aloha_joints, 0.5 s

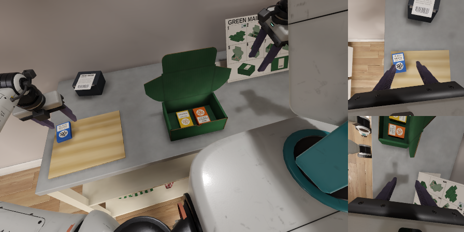R joints 126 48 -113 96 -74 85 -43, 507 -265 227, 18 0 -98, 98 -5 17, 66. L joints 95 68 -96 75 -91 72 14, 558 513 92, 29 2 -96, 12 -99 1, 72. Torso joints 332. Base. Camera 43 195 624, 60 -16 -78, -29 -96 -3
[1.657, 1.187, -1.683, 1.305, -1.592, 1.263, 0.252, 0.56, 2.194, 0.840, -1.965, 1.679, -1.284, 1.491, -0.756, 0.51, 0.332, 0.000, 0.000, 0.000]

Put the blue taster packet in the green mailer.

[1.630, 1.149, -1.671, 1.145, -1.574, 1.246, 0.150, 0.56, 2.194, 0.839, -1.965, 1.678, -1.283, 1.492, -0.757, 0.51, 0.332, 0.000, 0.000, 0.000]
